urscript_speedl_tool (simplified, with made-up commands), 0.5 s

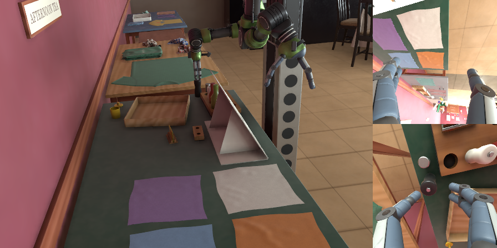R 21 604 1946, 1 100 -3, 3 -3 -100, 55, tips 0 -37 145, 12 36 147, -12 35 146. L 319 400 1121, -14 89 -44, 99 9 -12, 126, tips 0 75 145, 12 -74 147, -12 -74 147. Base. Camera 743, -3 42 90, 100 7 0

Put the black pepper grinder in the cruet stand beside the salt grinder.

right: speedl(in_tool([-0.002, -0.017, 0.002, -0.01, -0.01, 0.21]), a=5)
right: rq_move(142)
right: set_thumb([0.000, 0.000, 0.000])
right: set_index([0.000, 0.000, 0.000])
right: set_middle([0.000, 0.000, 0.000])
left: speedl(in_tool([0.000, 0.000, 0.000, 0.00, 0.00, 0.00]), a=5)
left: rq_move(0)
left: set_thumb([0.000, 0.000, 0.000])
left: set_index([0.000, 0.000, 0.000])
left: set_middle([0.000, 0.000, 0.000])
set_base([0.000, 0.000, 0.000])
